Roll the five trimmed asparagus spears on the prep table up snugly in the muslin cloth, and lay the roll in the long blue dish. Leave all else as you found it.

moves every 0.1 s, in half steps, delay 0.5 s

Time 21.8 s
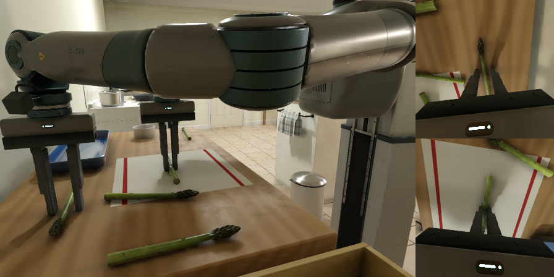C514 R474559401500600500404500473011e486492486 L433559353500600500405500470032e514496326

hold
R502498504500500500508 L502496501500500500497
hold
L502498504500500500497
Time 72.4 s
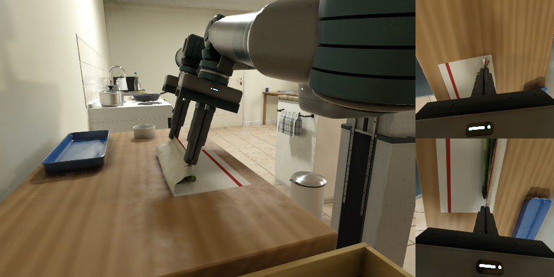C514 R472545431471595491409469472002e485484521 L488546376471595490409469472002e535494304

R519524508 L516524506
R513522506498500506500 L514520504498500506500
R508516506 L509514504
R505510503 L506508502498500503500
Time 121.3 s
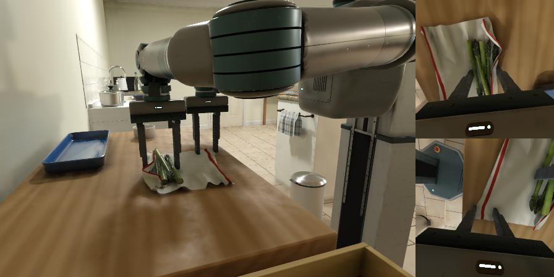C514 R498559437499600500404499472048e485493521 L469558399500600499404500471068e513493327

R506492502 L504498501500500500510
R509480501 L506494502500500500514
R506460502 L508484503
R503446507500500500503 L508470503
R488446526 L505454503
R472454546500500500493 L502444504500500500497
R450464568 L505444511
R434472581500500500497 L511454517500500500497
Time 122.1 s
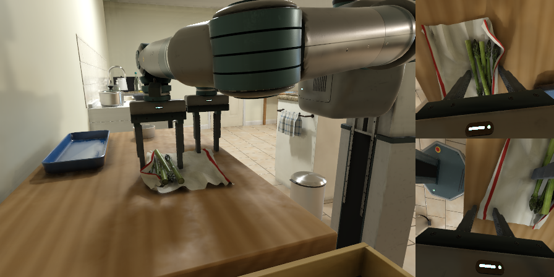C514 R498557437500600500404500472049e485493521 L469558399500600499404500471082e514493327

R421480582 L518472527
R418490573 L525490531500500500497
R426496554 L519498525
R440500539 L513500513500500500497
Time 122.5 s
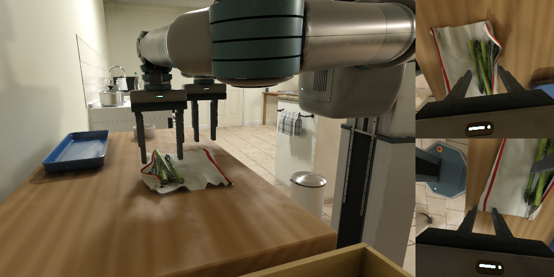C514 R496549442500600500404500472045e485487524 L470551399500600500404500471079e513490327

R464500522
R483498511502500501503 L504500501500500500497
R496498502
L502498501500500500497
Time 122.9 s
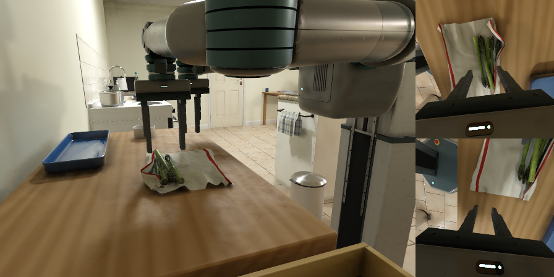C514 R482546455500600500404500472041e488485538 L472546403500600500404500471073e512487328

R500498500500500500496
R502498501 L502498501500500500497
hold
L503498499500500500497
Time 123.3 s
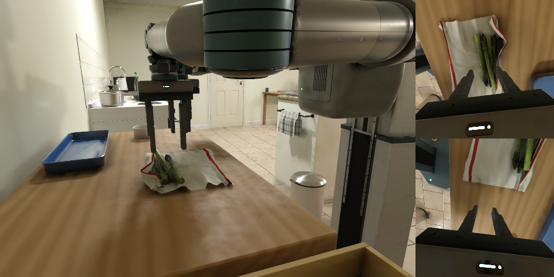C514 R476546458500600500404500472044e490485541 L473547404500600500404500471067e511487329

hold
L503498499500500500497
hold
L502498501500500500497
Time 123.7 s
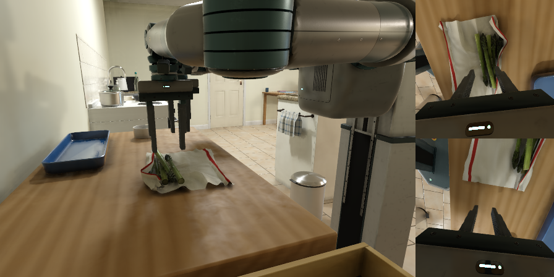C514 R476546458500600500404500472040e490485541 L473547404500600500404500471061e511487329

hold
L502498501500500500497
hold
R501498498 L502498501500500500497
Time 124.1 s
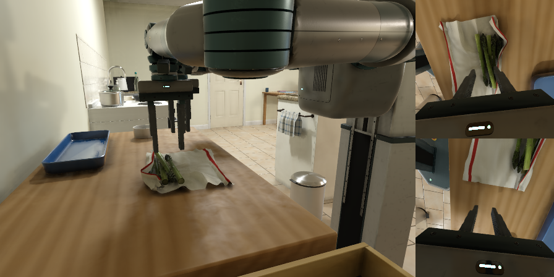C514 R476546458500600500404500472040e490485541 L473546404500600500404500471055e511487329

R502498497
L503498499500500500497
hold
L503498499500500500497
